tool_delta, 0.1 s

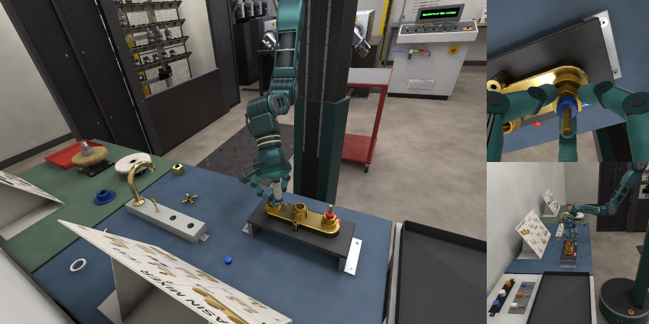R 38 448 501, 1 100 0, -16 0 99, 24, tips 0 -21 152, 17 10 151, -17 10 152. Base. Camera 568, -6 54 84, 99 10 0

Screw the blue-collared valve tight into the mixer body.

R499499499501501533486t500510496i489493494m512493494 B500500500
